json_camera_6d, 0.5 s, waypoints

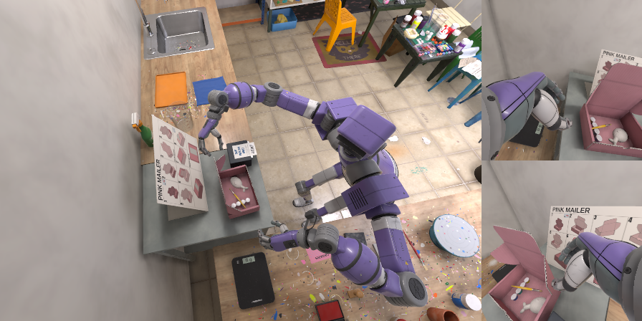R -115 -45 988, 34 85 40, -87 44 -19, 43, tips 15 18 124, 21 75 125, 4 76 125, -12 76 122. L 101 254 842, -39 -16 91, 81 -53 25, 43, tips 15 -18 124, 21 -76 125, 4 -76 125, -13 -76 122. Base. Camera 1065, -3 -45 -89
{"right": {"position": [-0.115, -0.045, 0.988], "rotation": [0.342, 0.281, -0.897, -0.874, 0.445, -0.194], "gripper": 0.043, "thumb": [0.015, 0.018, 0.124], "index": [0.021, 0.075, 0.125], "middle": [0.004, 0.076, 0.125], "ring": [-0.012, 0.076, 0.122]}, "left": {"position": [0.101, 0.254, 0.842], "rotation": [-0.441, -0.832, -0.337, 0.809, -0.531, 0.251], "gripper": 0.043, "thumb": [0.015, -0.018, 0.124], "index": [0.021, -0.076, 0.125], "middle": [0.004, -0.076, 0.125], "ring": [-0.013, -0.076, 0.122]}, "base": [0.000, 0.000, 0.000]}

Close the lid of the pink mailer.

{"right": {"position": [-0.119, -0.029, 1.000], "rotation": [0.479, 0.217, -0.851, -0.755, 0.596, -0.273], "gripper": 0.043, "thumb": [0.015, 0.018, 0.124], "index": [0.021, 0.075, 0.125], "middle": [0.004, 0.076, 0.125], "ring": [-0.012, 0.076, 0.122]}, "left": {"position": [0.101, 0.254, 0.842], "rotation": [-0.442, -0.831, -0.337, 0.809, -0.531, 0.250], "gripper": 0.043, "thumb": [0.015, -0.018, 0.124], "index": [0.021, -0.076, 0.125], "middle": [0.004, -0.076, 0.125], "ring": [-0.013, -0.076, 0.122]}, "base": [0.000, 0.000, 0.000]}
